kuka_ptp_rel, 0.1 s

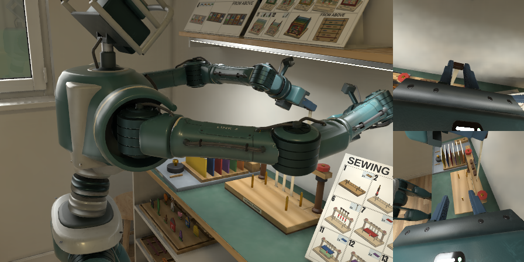R joints 90 43 -80 62 137 -85 -76, 563 -185 300, -7 79 -60, 99 10 1, 47. L joints 98 1 -87 79 35 -88 83, 619 -56 356, 88 9 -46, 10 -99 -1, 25. Torso joints 446. Base. Camera -128 -950 615, 37 88 -30, 92 -38 2

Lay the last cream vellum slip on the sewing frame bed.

L: PTP_REL {A1 -0.27, A2 0.10, A3 -0.14, A4 0.11, A5 -0.23, A6 0.11, A7 0.16}
L: GRIP(0.0)
